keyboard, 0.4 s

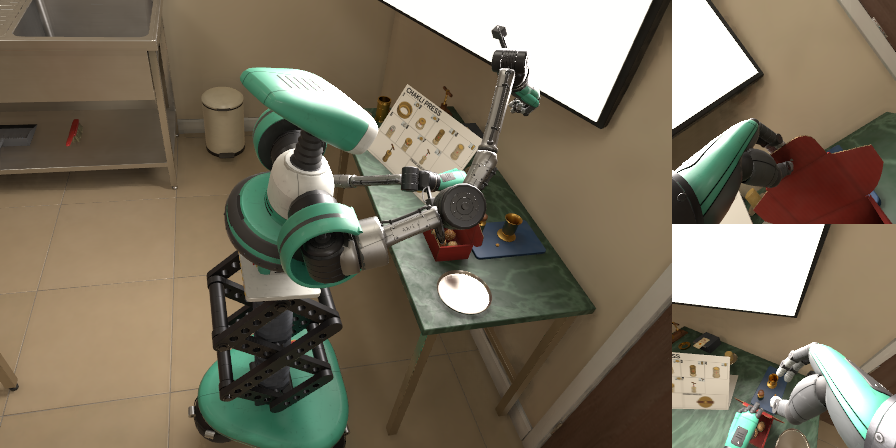R 491 605 1117, -10 91 41, 97 0 24, 30, tips 15 25 124, 24 69 125, 7 69 125, -10 40 66, -21 39 60. L 504 956 1170, 63 76 14, -74 65 -17, 0, tips 15 -42 124, 24 -53 126, 6 -54 125, -10 -40 59, -21 -40 54. Base. Camera 1920, 7 68 73, 100 -10 0

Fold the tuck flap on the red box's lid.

R> x1 L> a11 f10 s1 i4 l20 ring -1 -2 -2 little -1 -1 -2
